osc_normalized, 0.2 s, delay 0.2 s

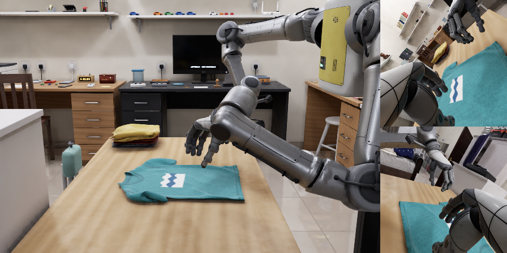R 415 -59 880, 10 34 -93, 66 68 32, 48, tips 13 19 134, 25 83 136, 7 83 136, -11 83 131. L 517 144 888, 30 -12 -95, -37 90 -23, 48, tips 13 -19 134, 25 -83 135, 6 -83 135, -11 -84 131. Base. Camera 528 1154 1222, 2 -97 -24, -100 -2 0

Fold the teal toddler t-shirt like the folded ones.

[0.005, 0.119, -0.004, -0.059, 0.001, 0.141, 0.04, 0.000, 0.000, 0.000, 0.000, 0.000, 0.000, 0.000, 0.000, 0.000, 0.000, 0.000, 0.000, 0.160, -0.032, -0.001, 0.034, 0.044, -0.102, 0.02, 0.000, 0.000, 0.000, 0.000, 0.000, 0.000, 0.000, 0.000, 0.000, 0.000, -0.008, 0.000, 0.000, 0.000, 0.000]
